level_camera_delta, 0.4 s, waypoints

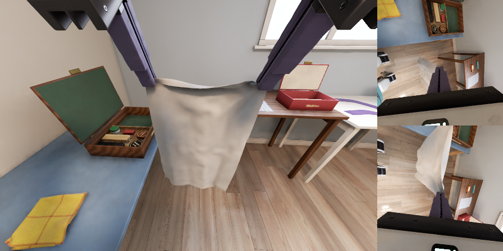R 137 62 225, 5 85 53, 7 -53 85, 2. L -76 62 244, 5 85 53, 8 -53 85, 2. Base. Head 5 35. Camera 526, 0 57 82, 100 0 0

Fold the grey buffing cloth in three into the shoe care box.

R500500500500500500498 L500500501500499500498 B520500500 E499500
